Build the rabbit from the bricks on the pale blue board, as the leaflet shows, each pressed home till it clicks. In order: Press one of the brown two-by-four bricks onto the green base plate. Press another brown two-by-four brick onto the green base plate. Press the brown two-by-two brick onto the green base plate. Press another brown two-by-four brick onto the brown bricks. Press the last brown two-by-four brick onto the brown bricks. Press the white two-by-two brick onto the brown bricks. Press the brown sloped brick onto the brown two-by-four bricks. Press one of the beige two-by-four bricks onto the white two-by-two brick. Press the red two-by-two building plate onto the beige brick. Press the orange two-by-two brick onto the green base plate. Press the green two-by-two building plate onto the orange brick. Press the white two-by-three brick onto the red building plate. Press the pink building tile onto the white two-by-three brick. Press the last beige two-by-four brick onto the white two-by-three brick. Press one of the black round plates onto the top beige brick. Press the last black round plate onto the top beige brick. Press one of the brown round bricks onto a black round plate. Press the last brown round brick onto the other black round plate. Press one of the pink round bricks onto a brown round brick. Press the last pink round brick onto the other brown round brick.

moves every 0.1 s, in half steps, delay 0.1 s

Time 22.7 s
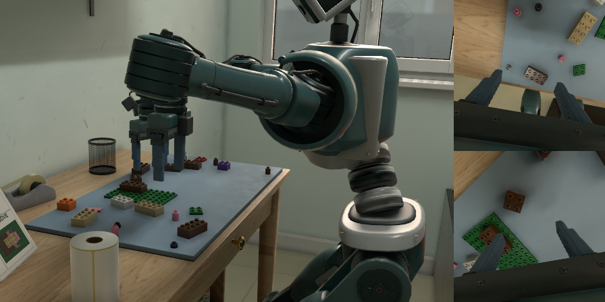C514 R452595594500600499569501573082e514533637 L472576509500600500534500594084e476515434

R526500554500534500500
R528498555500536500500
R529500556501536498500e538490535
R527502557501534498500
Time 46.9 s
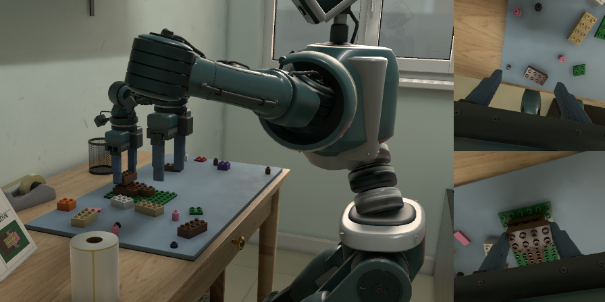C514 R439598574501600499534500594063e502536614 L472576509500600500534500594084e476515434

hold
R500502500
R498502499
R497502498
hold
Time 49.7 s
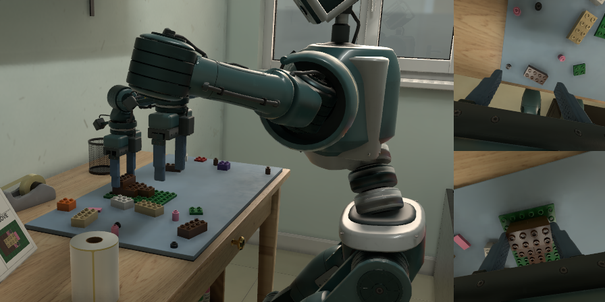C514 R438600574501600500535500594063e501538612 L472576509500600500534500594084e476515434

R498508499
R500502500
R500498500
R500496500
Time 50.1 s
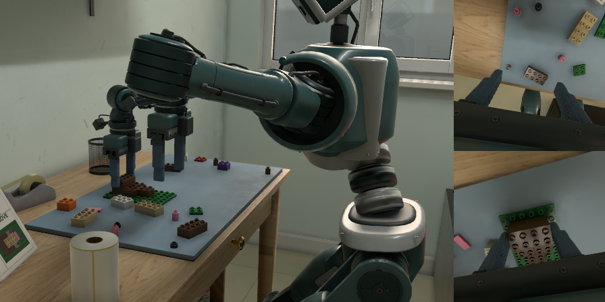C514 R437600574501600500535500594063e501538612 L472576509500600500534500594084e476515434

R500496500
hold
hold
R502502501
R502504501500500500514
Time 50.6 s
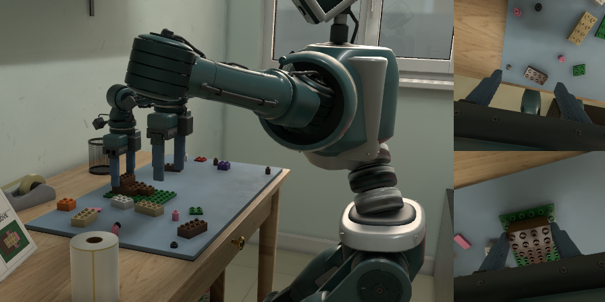C514 R437600574501600500535500594063e501537612 L472576509500600500534500594084e476515434

hold
hold
hold
hold
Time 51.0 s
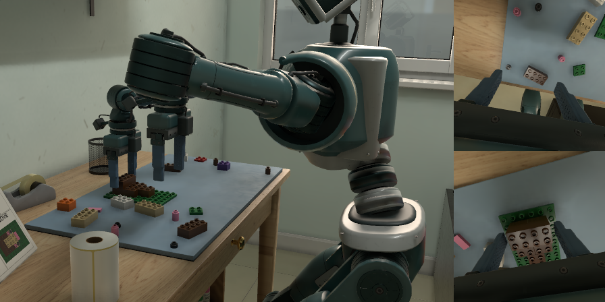C514 R438600574501600500535499594077e501538613 L472576509500600500534500594084e476515434

hold
R500478500 L509514502500504500503
R502456507500502500471 L516528505500510500500
R511456531500512500500 L523542506500514500497
R520472559500522500500 L528552507500518500500
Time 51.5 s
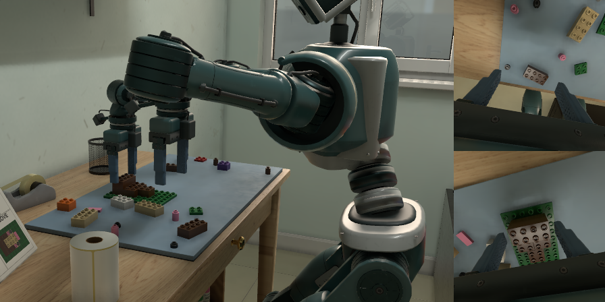C514 R438595574501600500535499594074e501535614 L473579510500600500537500593087e475516435

R529492579500530500500 L531556506500518500500
R531502586500534500500 L531556506500518500500
R533508587500534500500 L529556508501520498500
R533508587500534500500e542494566 L528556507501520498500
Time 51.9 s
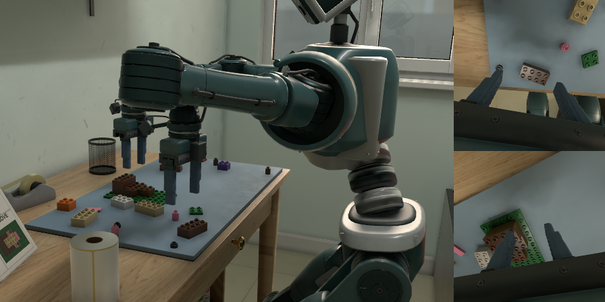C514 R443592590500600500554500584048e508533628 L480591511500600500549500587082e472520438

R530508588500536500500 L519558505500514500500e483520522
R527504588498534499500 L512558504e484520520
R528506591498534499500 L503546502500502500500
R529506592500534500500 L500532500
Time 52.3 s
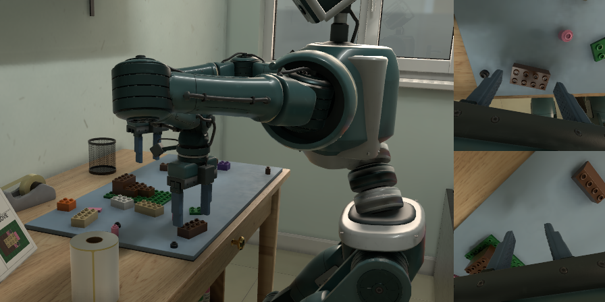C514 R449593606500600500572500570048e517532641 L484602513501600500558500581082e468525443

R529504592501534498500 L500516500
R531508593501534498500
R532508592500536500500
R532506592500534500500
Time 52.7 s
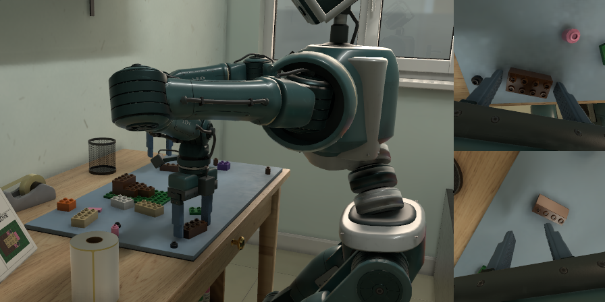C514 R456595629501600499588500547048e528533650 L484608513501600500558500581082e467528444

R531504590500534500500
R529504589500534500500
R530506588500534500500
R531508586500534500500
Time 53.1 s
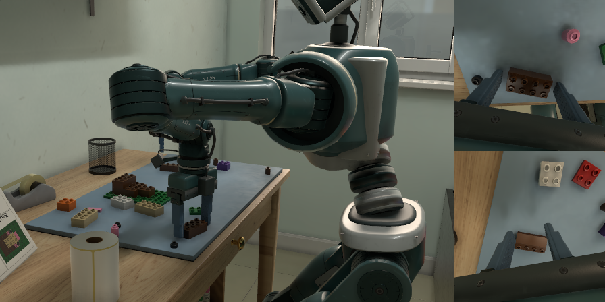C514 R463596648500600499597500522048e537534657 L484608513501600500558500581082e467527444

R530520578500530500500
R525534565502526501500
R513542538503516500500e506508502
R503540512
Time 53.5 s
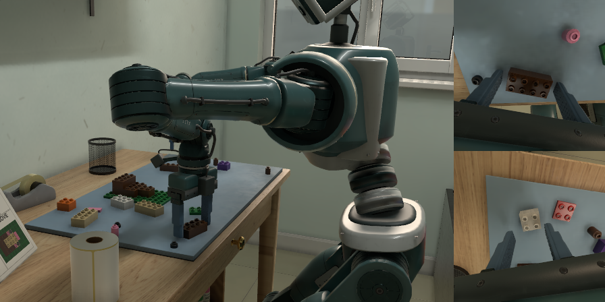C514 R469600665500600499600500499048e543536660 L484608513501600500558500581082e467527444

R500524500500500500500
R501510498
hold
hold
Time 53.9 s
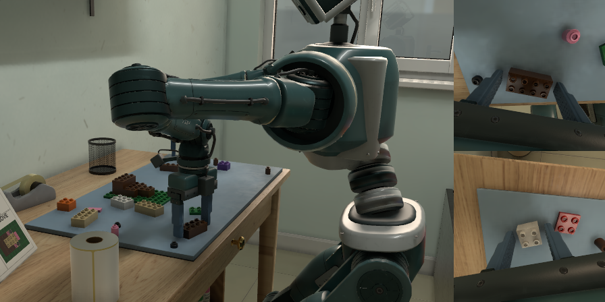C514 R469606667500600499600500497048e543537659 L484608513501600500558500581082e467527444

hold
L500500500500500500460
L500500500500500500460
L500500500500500500460
L500500500500500500460
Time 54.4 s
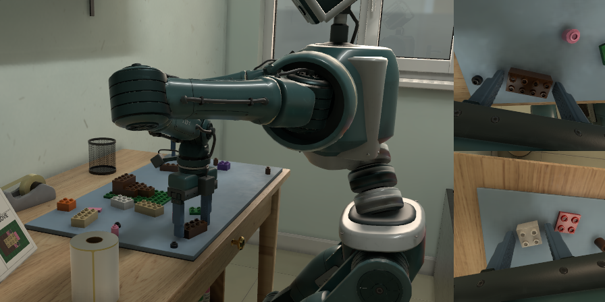C514 R469606666500600499600500497048e543537660 L484608513501600500558500581074e467527444

L500500500500500500460
L500500500500500500490
L500500500500500500490
L500500500500500500490
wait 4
L500480500
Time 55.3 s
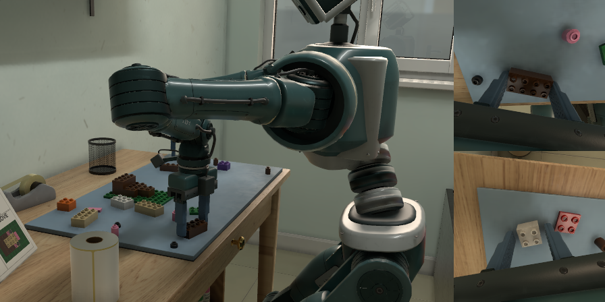C514 R469606666500600499600500497048e543537660 L484608513501600500558500581063e467527444

L498460503
L489450514500498500500
L478450531500496500500
L466468550500494500500
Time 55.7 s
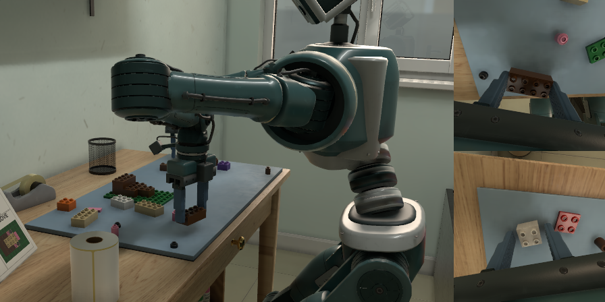C514 R469606666500600499600500497048e543537660 L483601514500600500558500582063e468524443

L459488562500492500500
L454500568500490500500e474492566
L453502570502490501500e476494565
L451500568502492501500e480498561
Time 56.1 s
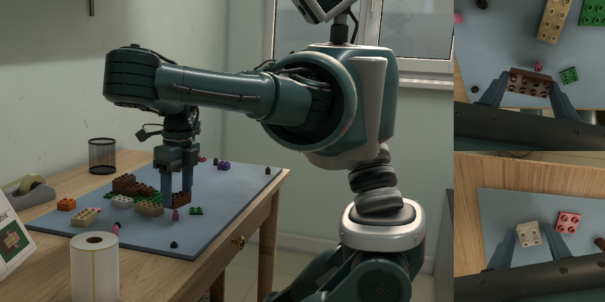C514 R469606666500600499600500497048e543537660 L473597528501600499552500585063e463521455

L452498567502492501500e484500559
L454498568500490500500e487502561
L455500569500490500500e489504565
L457498571502492501500
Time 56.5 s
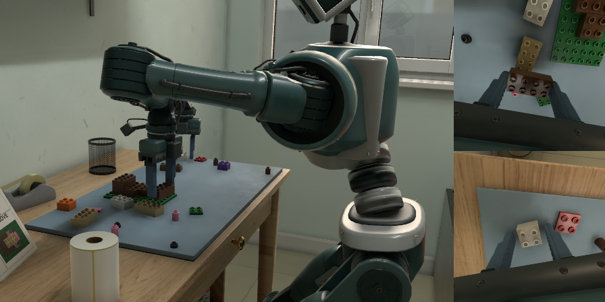C514 R469606666500600499600500497048e543537659 L463597543501600499546500589063e459521469

L456498572502492501500
L454498571502492501500
L454500571502490501500
L453500572502490501500
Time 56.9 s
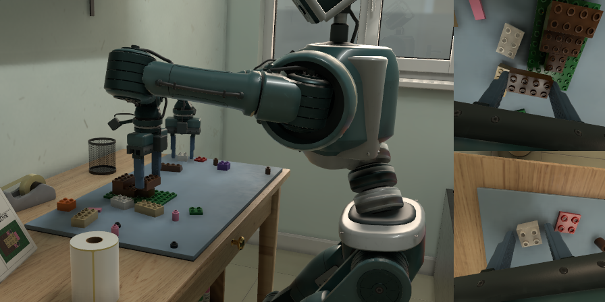C514 R469606666500600499600500497048e543537659 L455596556501600500541500591063e458523483

L457502568500492500500
L468510546
L483520525502498501500
L494516508502498501500
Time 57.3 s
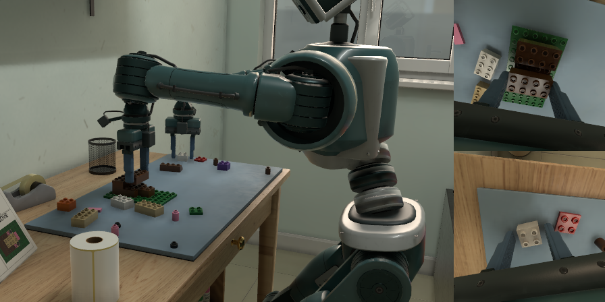C514 R469606667500600499600500497048e543537659 L446598570501600500536500593063e459526497

hold
hold
L498500499
L497502500
L497504500
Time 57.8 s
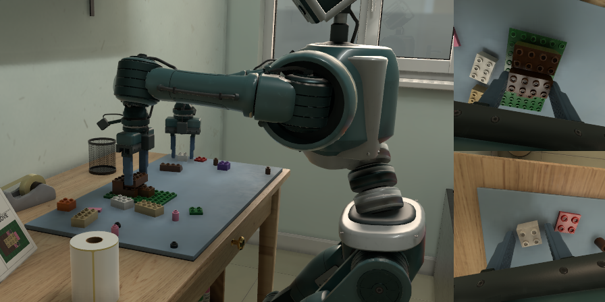C514 R469606666500600499600500497048e543537659 L445599571501600500535499594063e459527498

L497504500
L497502500499500502500
hold
hold
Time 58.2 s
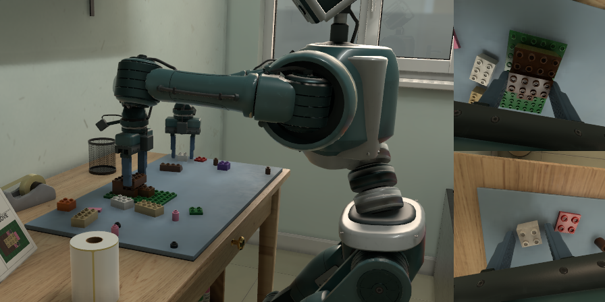C514 R469606666500600499600500497048e543537659 L444600571500600500535500594063e459528499

hold
L499502502
L499504502
L500504503
L500502503
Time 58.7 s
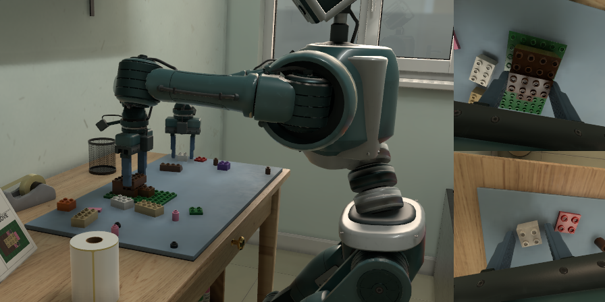C514 R469606666500600499600500497048e543537659 L444600571500600500535500594063e459528499

hold
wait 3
L501502498
hold
L498506499
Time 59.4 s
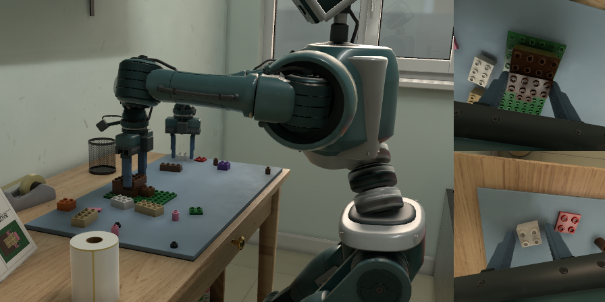C514 R469606666500600499600500497048e543537659 L444600571500600500535500594063e459528499

L500510500
L497514500
L497520500
L497526500
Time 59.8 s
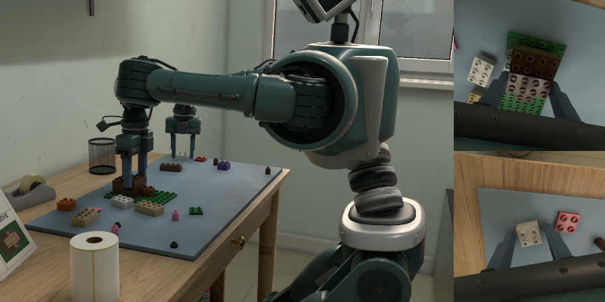C514 R469606666500600499600500497048e543537659 L444601571500600500535500594063e459528499

L498530499
L498534499
L498532499
L498534499
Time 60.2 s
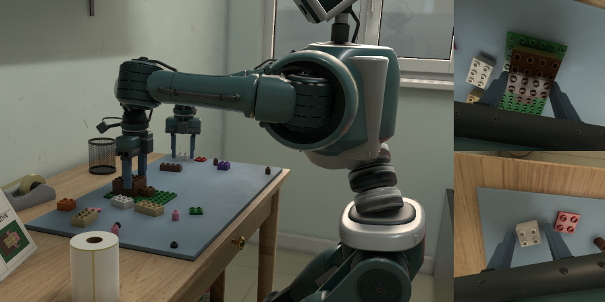C514 R470606666499600499600501497048e543537659 L444602571500600500535500594063e459529499

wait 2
L498524499
L498516499
L500508497
L500502497
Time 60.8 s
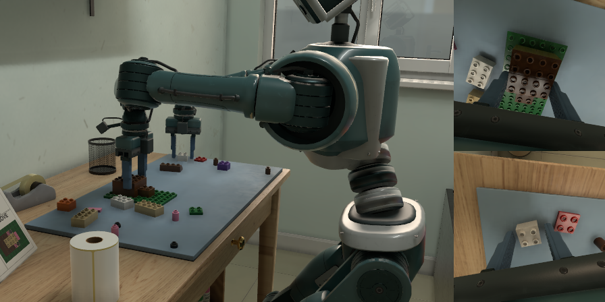C514 R470606666500600499600500497048e543537659 L444602571500600500535500594063e459529499

L498500499
L498496499
hold
hold
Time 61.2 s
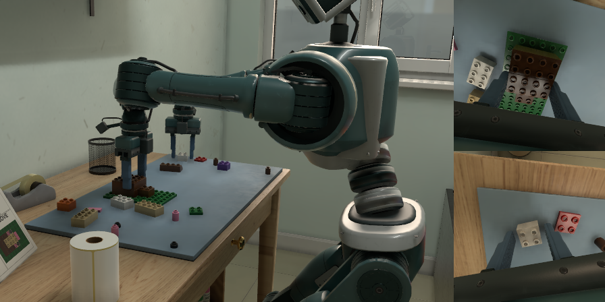C514 R469606666500600499600500497048e543537660 L444602571500600500535500594063e459529499

hold
L500500500
L500502500500500500514
hold
R500500500 L500502500
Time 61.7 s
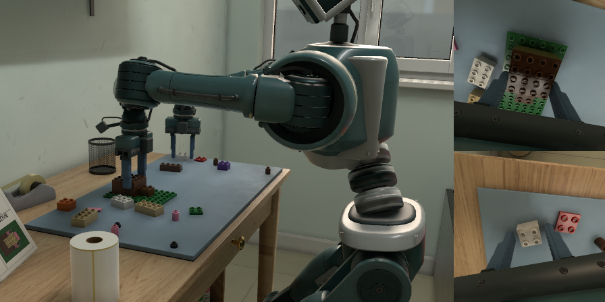C514 R469606666500600499600500497048e543537660 L444601571500600500535500594064e459529499

hold
hold
hold
L502478501
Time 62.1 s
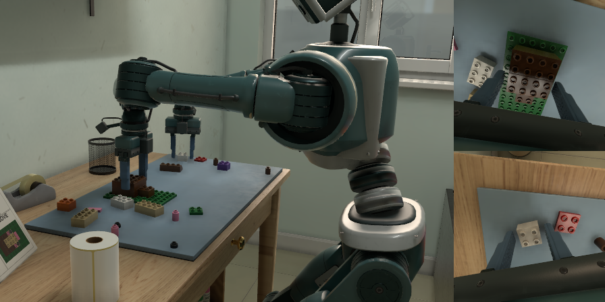C514 R469606666500600499600500497048e543537659 L444602571500600500535500594077e459529499

L502456497500500500471
L502452468500502500500e496466463
L500464436500506500500e492468433
L500478413501508498500e493478413
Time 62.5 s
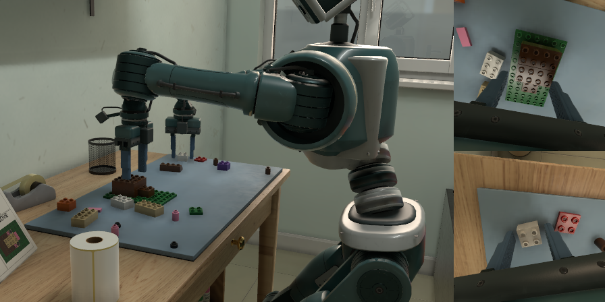C514 R469606667500600499600500497048e543537660 L444594566500600500536500593063e459524496

L503490406501508498500
L504496404500508500500
L503496403498508499500
L501494402498508499500
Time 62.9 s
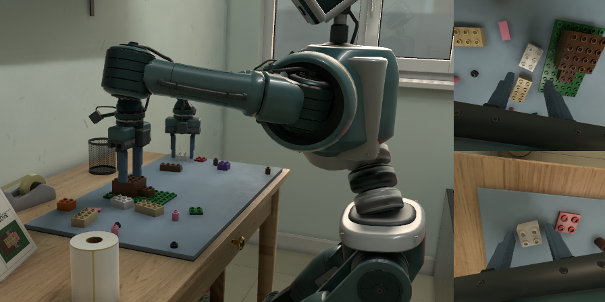C514 R469606666500600499600500497048e543537660 L445591547500600501542499591048e458521476

L501494402498508499500
L501496399500508500500e528496407
L497496401500508500500
L495498422498506499500
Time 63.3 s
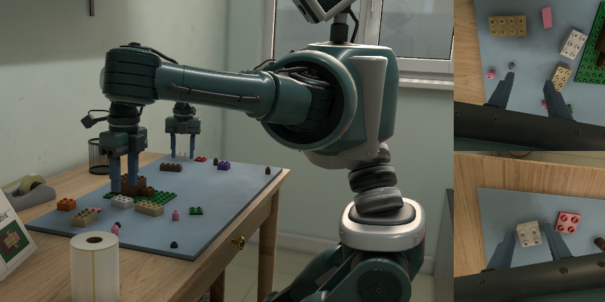C514 R469606666500600499600500497048e543537659 L445590525500600501548499588048e463520455

L498500448498504499500
L500500474
hold
hold
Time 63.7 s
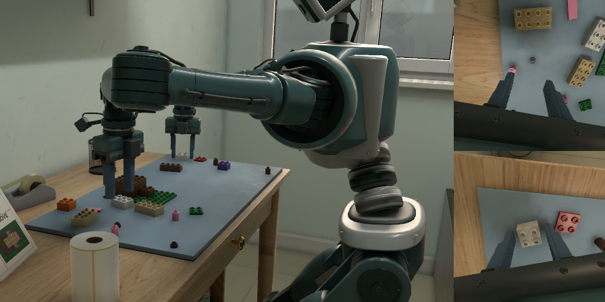C514 R469606666500600499600500497048e543537659 L445590515500600501550499587048e468521444

hold
R500500500500500500460
R500500500500500500460
R500500500500500500460
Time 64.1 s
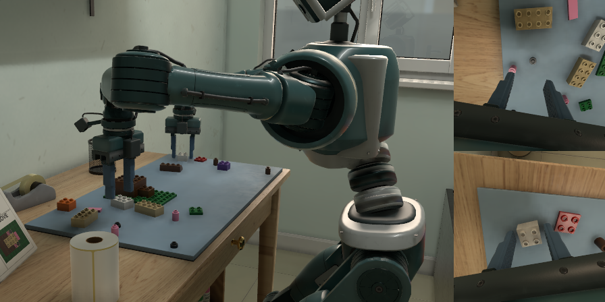C514 R469606666500600499600500497041e543537659 L445590515500600501550499587048e468521444

R500500500500500500464
hold
hold
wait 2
R500480500
